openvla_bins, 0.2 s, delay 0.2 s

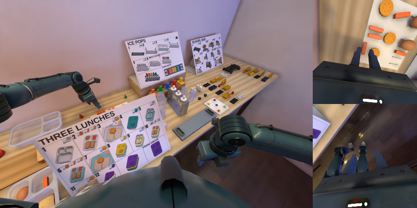R 192 213 435, 0 71 70, 100 -6 5, 50. L -356 7 712, 18 61 77, 58 57 -58, 23. Base. Head 6 45. Camera 580, 0 -71 -70

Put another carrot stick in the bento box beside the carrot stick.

128 128 128 128 128 128 117 126 143 140 128 126 128 54 128 128 128 128 128
